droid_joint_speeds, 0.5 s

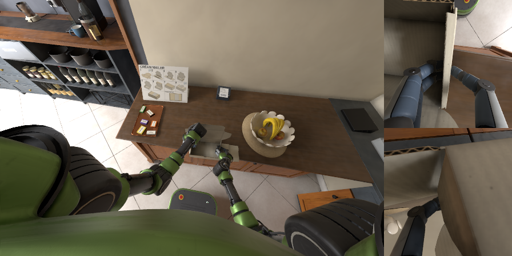R joints -24 -16 88 -61 -50 -20, 494 -127 24, 78 27 -57, -21 96 17, 0, tips 0 -7 145, 12 7 145, -12 7 146. L joints -24 9 79 -31 -103 -66, 474 88 31, 0 -10 -99, -4 99 -10, 3, tips 0 11 141, 12 -9 143, -12 -9 143. Torso joints 764. Base. Camera 96 12 924, 51 9 -86, 18 -98 0

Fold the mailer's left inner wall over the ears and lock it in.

[-0.01, 0.00, 0.00, 0.00, -0.03, 0.03, 1.00, 0.000, 0.000, 0.000, 0.000, 0.004, 0.004, 0.000, 0.000, 0.000, 0.02, 0.00, 0.00, 0.02, 0.03, -0.03, 1.00, 0.000, 0.011, 0.006, 0.000, -0.008, 0.004, 0.000, -0.007, 0.004, 0.000, 0.000, 0.000, 0.000]
